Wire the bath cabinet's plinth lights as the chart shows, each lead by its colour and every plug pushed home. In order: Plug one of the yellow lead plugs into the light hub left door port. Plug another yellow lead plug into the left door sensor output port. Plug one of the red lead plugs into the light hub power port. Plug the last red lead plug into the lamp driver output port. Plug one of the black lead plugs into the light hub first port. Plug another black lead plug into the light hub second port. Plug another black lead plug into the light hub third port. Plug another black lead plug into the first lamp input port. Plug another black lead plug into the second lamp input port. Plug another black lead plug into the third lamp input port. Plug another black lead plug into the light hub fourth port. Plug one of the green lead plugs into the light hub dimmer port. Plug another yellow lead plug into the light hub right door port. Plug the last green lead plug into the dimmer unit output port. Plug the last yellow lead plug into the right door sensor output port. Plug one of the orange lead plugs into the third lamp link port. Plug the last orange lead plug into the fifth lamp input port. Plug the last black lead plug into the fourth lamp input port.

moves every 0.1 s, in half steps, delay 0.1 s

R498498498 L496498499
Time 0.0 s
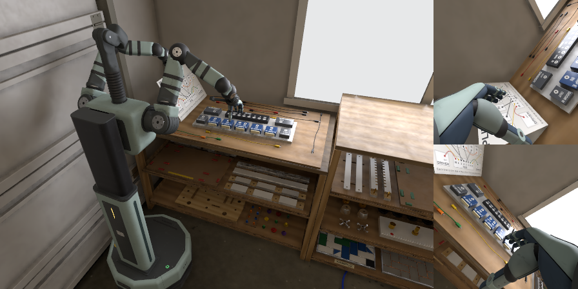C536 R516681562500600500543500590081t513490603i518589604m503589605r489590602e456597547 L437666649500600500457500410081t513510603i518411604m503411605r489410602e364603599

B501498500
B502492500
B504483500
L504500498 B506475499
B508467499
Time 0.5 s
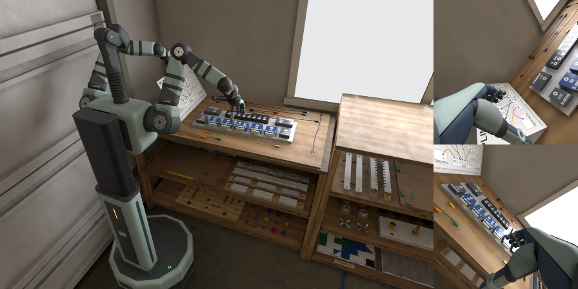C536 R521681561500600500543500590081t513490603i518589604m503589605r489590602e463597545 L442666648500600500457500410081t513510603i518411604m503411605r489410602e371603598

B510460499
B512453499
B514448499
B515444499
B515442499
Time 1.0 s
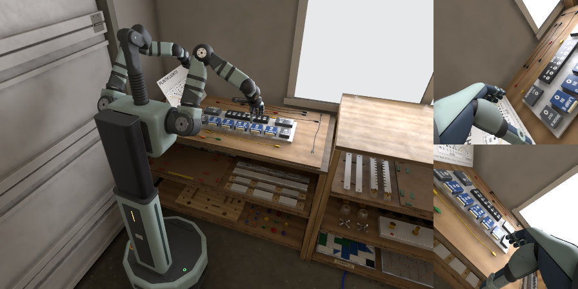C536 R545681555500600500543500590081t513490603i518589604m503589605r489590602e483597541 L466666643500600500457500410081t513510603i518411604m503411605r489410602e391603594

B515438499
B515438499
B516437498
R496498499 B516438498
B515442499
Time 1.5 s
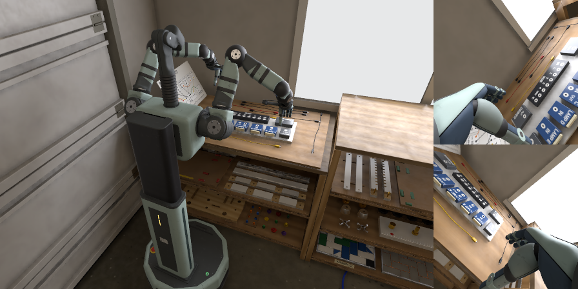C536 R579681548500600500544500590081t513490603i518589604m503589605r489590602e516597534 L501666635500600500456500410081t513510603i518411604m503411605r489410602e424603587

B514445499
B513449499
B512454499
B510461499
B508467499
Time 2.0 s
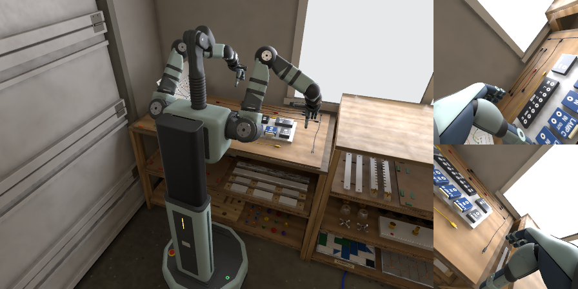C536 R607682541500600500544500590081t513490603i518589604m503589605r489590602e544597528 L529666630500600500456500410081t513510603i518411604m503411605r489410602e453603581

B506476500
B504483500
B502492500
hold
hold
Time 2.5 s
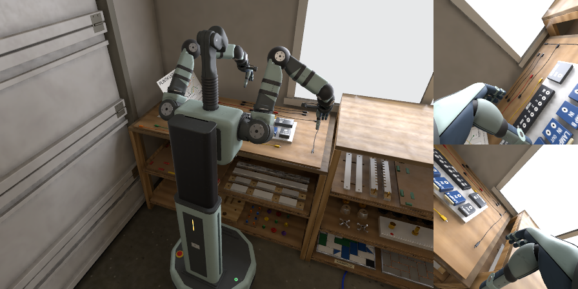C536 R617682539500600500544500590081t513490603i518589604m503589605r489590602e556597525 L539666627499600500456500410081t513510603i518411604m503411605r489410602e465603579

hold
hold
hold
hold
hold
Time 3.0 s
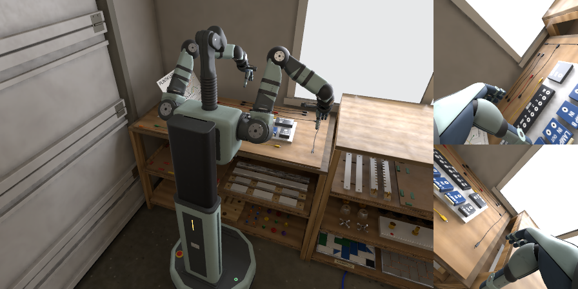C536 R617682539500600500544500590081t513490603i518589604m503589605r489590602e557597525 L539666627500600500456500410081t513510603i518411604m503411605r489410602e466603579

hold
hold
Ri499500500m500492500r500497501
Ri497500500m500471494r500480499
Ri496500500m501453476r501451484
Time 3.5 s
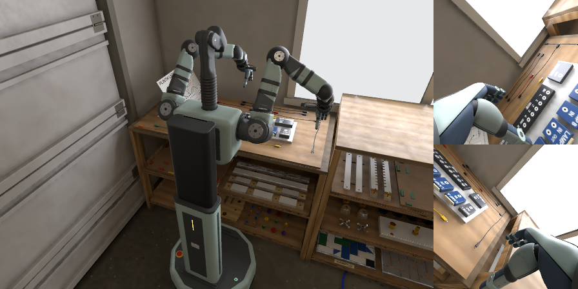C536 R616681539500600500544500590081t513490603i517589604m503585605r489588603e557597525 L539666628500600500456500410081t513510603i518411604m503411605r489410602e466603579

Ri496500500m502458464r502449462
Rm502476467r502467457
hold
Rm500498493
Rm500500495r500500495
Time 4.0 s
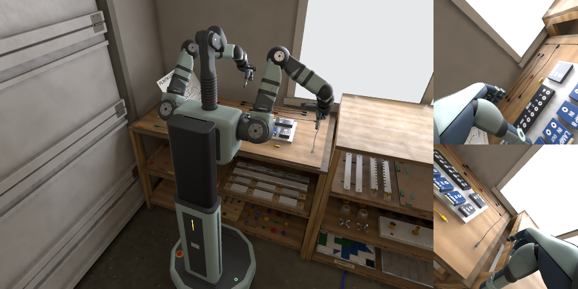C536 R617681539500600500544500590060t513489603i513588604m505537567r491534559e557597525 L539666628500600500456500410081t513510603i518411604m503411605r489410602e466603579

R496500502t500502501i500497501
R490506517500500502500t500505501i500494501
R482516533502500504500t500509501i500491501
R472524550503500506500t500511501i500490500
R467530561503500506500t500510501i500494499
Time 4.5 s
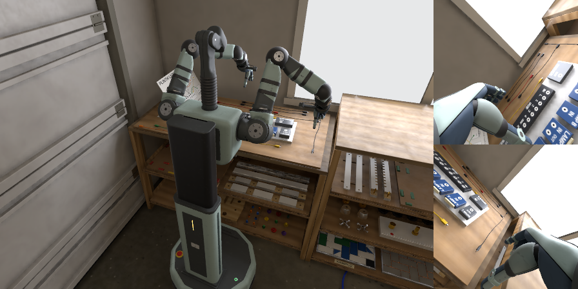C536 R614684544498600501544500590050t513495604i513578607m505537563r491534556e556598527 L539666627500600500456500410081t513510603i518411604m503411605r489410602e466603579

R464536569503500506500t500506499
R462536569505500507500t500505499i500496499
R457534572505498507500t500507499i500493499
R452530569505498507500t500510500i500490500
R450530565505500507500t500510500i500489500
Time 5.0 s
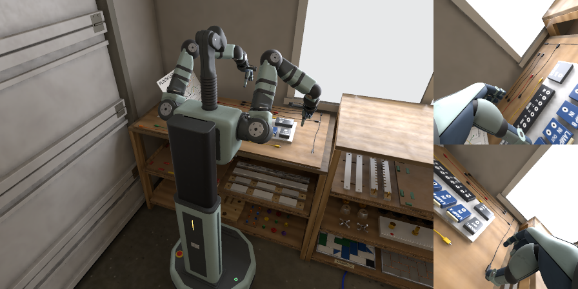C536 R605694564491600504543500590033t513507605i513569605m505537562r491534556e552604537 L539666628500600500456500410081t513510603i518411604m503411605r489410602e466603579

R451530559505500507500t500510500i500495500e486510514
R445528555505500507500t500508500i500495500e492498499
R442524550505500509500t500504499i500492499r500500499e493492493
R441520546505500507500t500499500i499500500e495492493
R439520546505500509500t500501500i499500500e501494492
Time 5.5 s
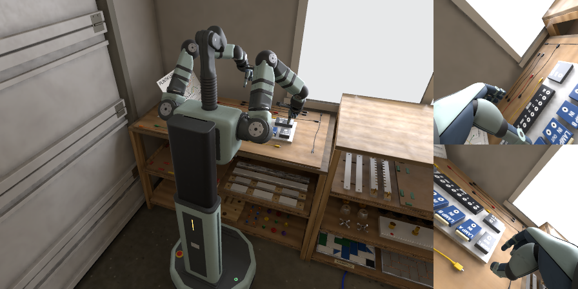C536 R590702579483598508543500590015t513519604i513557605m505537562r491534555e548606540 L539666628500600500456500410081t513510603i518411604m503411605r489410602e466603579

R435516545505498511500i500502500e507494493
R433516543506498513500e508500499
R435514543508500515500e514502500
R437514544508500515500
R435512547508500515500e504512514
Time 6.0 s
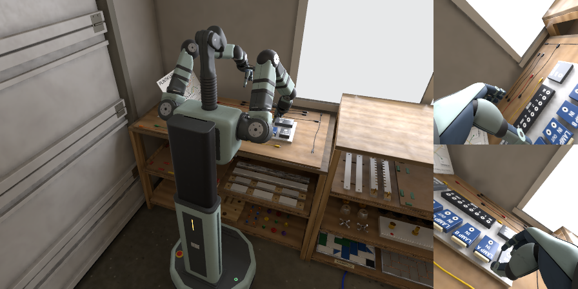C536 R572706593470594514543500590016t513520605i513559605m505537562r491534555e549605539 L539666628500600500456500410081t513510603i518411604m503411605r489410602e466603579

R429512547508500515500e509512511
R429512541508500515500
R434510535506500513500
R445510525503500510500e502512512
R460506517503500508500e515508504
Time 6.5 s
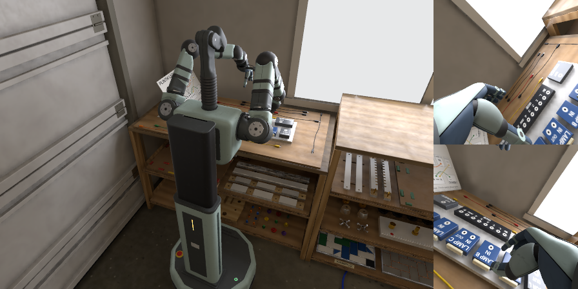C536 R556710604459589519543500590016t513520605i513559605m505537562r491534555e548607542 L539666628500600500456500410081t513510603i518411604m503411605r489410602e466603579

R483500506
hold
hold
R498500498
R494500499
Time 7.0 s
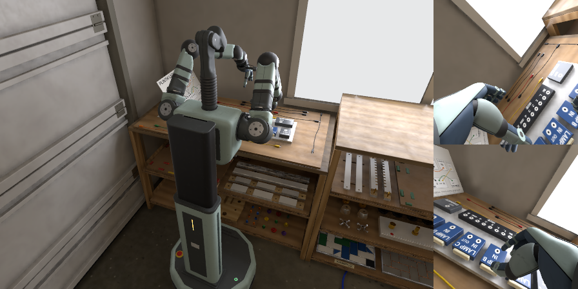C536 R552710605457588520543500590016t513520605i513559605m505537562r491534555e550608542 L539666628500600500456500410081t513510603i518411604m503411605r489410602e466603578

R482502500502500500500
R466506504502500502500e491504507
R447510509e497508508
R433514515502500504500e494510513
R425516514e496514515
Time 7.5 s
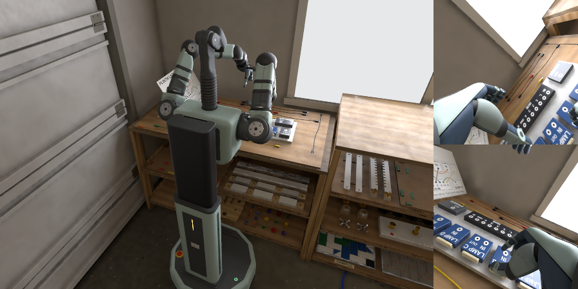C536 R544712607456587521543500590016t513520605i513559605m505537562r491534555e548609543 L539666628500600500456500410081t513510603i518411604m503411605r489410602e466603578

R421518514502500504500e500518516
R419518514503500506500e505524522
R419522514503500506500e506532528
R421522514502500504500e504538530
R421524514502500504500e492540531
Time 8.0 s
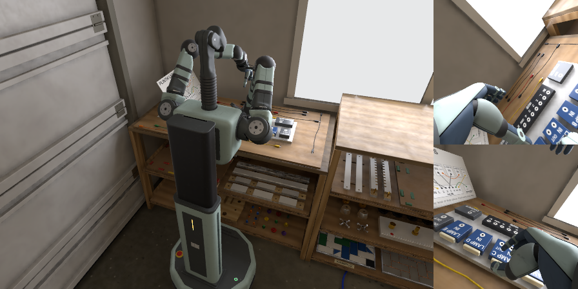C536 R523717612452585523543500591016t513520605i513559605m505537562r491534555e548614548 L539666628500600500456500410081t513510603i518411604m503411605r489410602e466603579

R423522514502502504500e490544532
R425522514501500504500e496548531
R423520514501500504500e500554532
R423520516502500504500e498560531
R421522516502500504500e492568531
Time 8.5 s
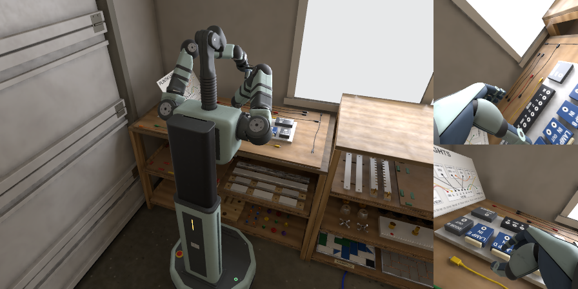C536 R502723617449583524543500590016t513520605i513559605m505537562r491534555e547626556 L539666628500600500456500410081t513510603i518411604m503411605r489410602e466603579

R423526516502500504500e488572530
R429524515e487572526
R439522512502500502500e490570519
R453516510e494558513
R469510508502500502500e495544509
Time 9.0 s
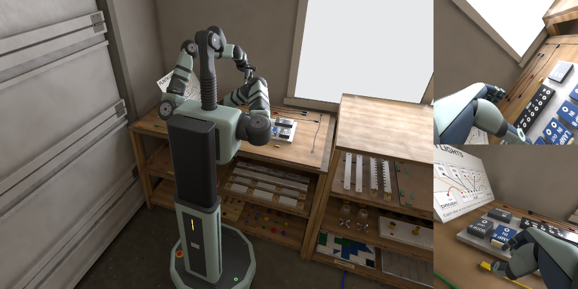C536 R484730621447581525543500590016t513520605i513559605m505537562r491534555e544644563 L539666628500600500456500410081t513510603i518411604m503411605r489410602e466603578

R484504502
hold
R500498498
hold
R500500498t500503500i500499500
R498504498500498502500t500502500e510514503
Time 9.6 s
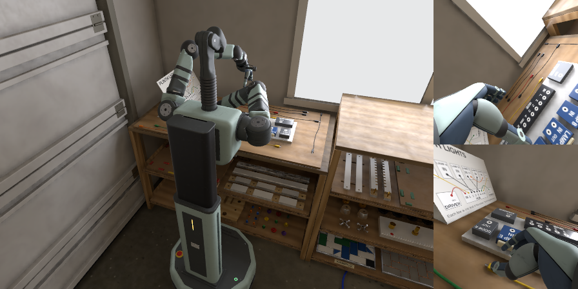C536 R480731622447581525543500590015t513520605i513559605m505537562r491534555e543649564 L539666628500600500456500410081t513510603i518411604m503411605r489410602e466603578

R498510498502498504500t500513497i501488498m500500499r500500499
R498516498505496505500t499502500i499499500m500499500r500500501e516528502
R496520499507494507500t500503500i500498500m500499500r500500501
R496522501507494509500t499495501i499503501m500500501
R498524500507494507500e514530500
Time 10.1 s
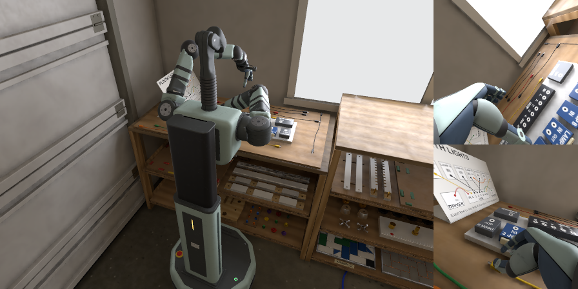C536 R479735623442577526540498592007t513526604i513554605m505536562r491534556e546654565 L539666628500600500456500410081t513510603i518411604m503411605r489410602e466603578

R500526500505494505500e520538501
R502528498505496505500t500499500
R500530498e506534499
R498526498
R499520496
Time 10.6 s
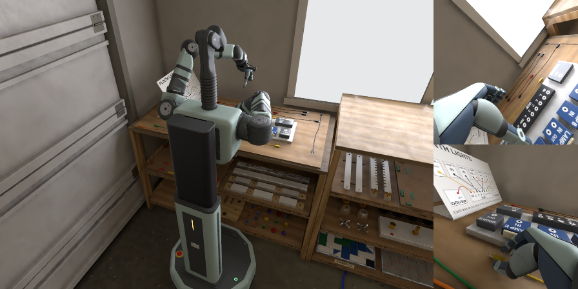C536 R479743623438574527536497593010t512523604i512555605m505536563r491534556e549664565 L539666628500600500456500410081t513510603i518411604m503411605r489410602e466603579

R500514498
hold
hold
hold
R501504496
R501506496
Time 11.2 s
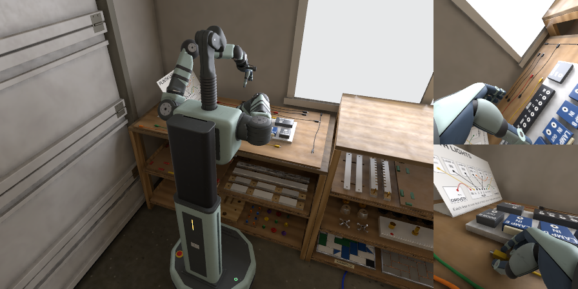C536 R479745623438574527536496593010t514523604i512555605m505536563r491534556e548665565 L539666628500600500456500410081t513510603i518411604m503411605r489410602e466603579

R502506498t497499500
hold
R500506498
Rt496499500
Rt497500500i500499500
Rt497504500i500495500
Rt498504500
hold
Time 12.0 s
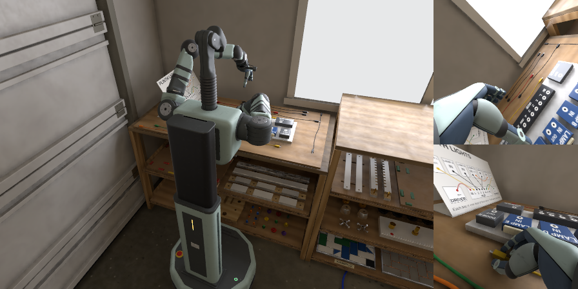C536 R479745623438573527537496593010t515523604i513555605m505536563r491534556e548665565 L539666628500600500456500410081t513510603i518411604m503411605r489410602e466603579

Rt498505500i501494500
Rt498504500i501494500
Rt498504500i501493500
R499504494t497505500i500493499
R501492494t498509497i501489496m500500499r500500499
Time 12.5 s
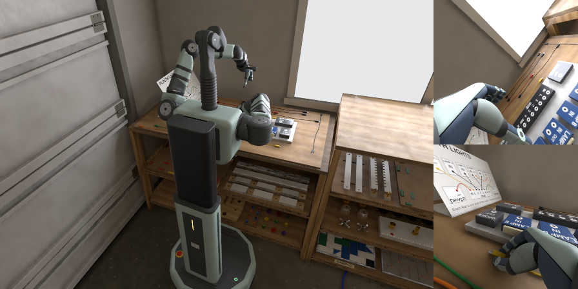C536 R479745623438573528537496593003t515527605i514550607m505537563r491534556e548665565 L539666628500600500456500410081t513510603i518411604m503411605r489410602e466603579

R505478493t500523490i504474487m500500497r500500498
R505468493t504534480i508465477r500500497
R505466491t503528486i505473485m500500497
R505468491t502520492i503481491m500500497r500500498
R503470494t502519492r500500498
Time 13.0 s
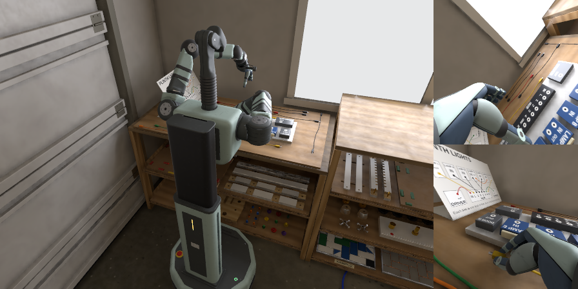C536 R480740622438574527537496593000t513529604i514547606m505537560r491534553e551661564 L539666628500600500456500410081t513510603i518411604m503411605r489410602e466603579

R501480496m500500497r500500498
Rr500500498
hold
Rt503519493m500500498r500501498
hold
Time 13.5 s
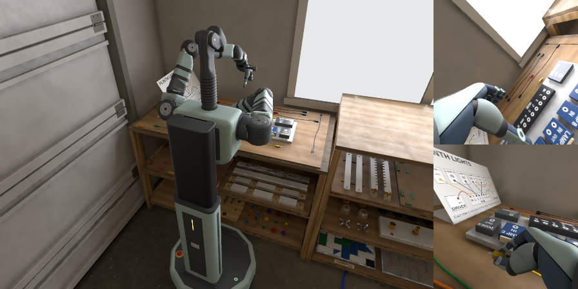C536 R481736621438574527536496593001t513529604i514548606m505537556r491534550e552658564 L539666628500600500456500410081t513510603i518411604m503411605r489410602e466603579

hold
R499498496m500501498r500501498
R499498494
hold
hold
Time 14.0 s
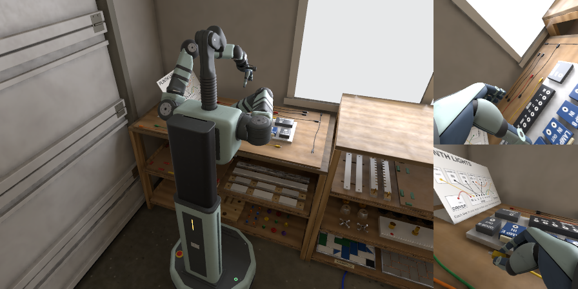C536 R481736621438574527536496593001t514528604i514547606m505538553r491535547e552658564 L539666628500600500456500410081t513510603i518411604m503411605r489410602e466603579

hold
R508492499499498494500
R516482498498498488500
R522472495497496480500
R528464494497496476500
R534460498494494472500
